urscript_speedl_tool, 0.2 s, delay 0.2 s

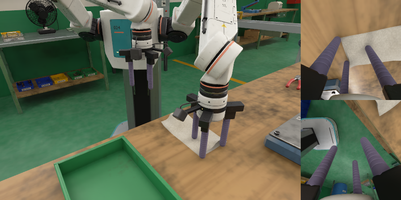R -31 278 677, 0 100 0, 56 0 -83, 70. L 144 363 430, 0 100 0, -55 0 84, 74. Camera 1198, -1 46 89, 100 3 0

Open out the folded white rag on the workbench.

speedl(in_tool([0.000, 0.000, 0.000, 0.00, 0.00, 0.00]), a=5) # right
rq_move(100) # right
speedl(in_tool([0.000, -0.002, -0.075, -0.02, -0.01, 0.00]), a=5) # left
rq_move(101) # left
